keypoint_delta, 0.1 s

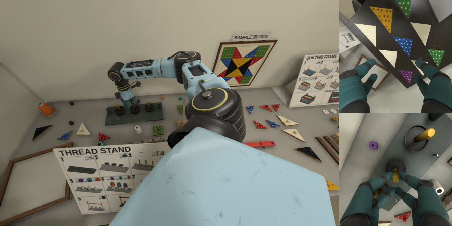R -219 564 489, 1 100 0, 67 0 -74, 7, tips 19 -11 130, 19 12 131, -19 4 130, -19 -5 130. L -481 321 -189, 0 100 0, -55 0 -83, 80, tips 18 48 131, 19 -48 131, -19 -49 131, -19 48 131. Base. Head -64 52. Camera 634, 0 79 61, 100 0 0

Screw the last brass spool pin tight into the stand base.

R498501504506499497490500502t500524486i500463474m500467473r500534474 L500500500497500497502500504t500500500i500500500m500500500r500500500 B500500500
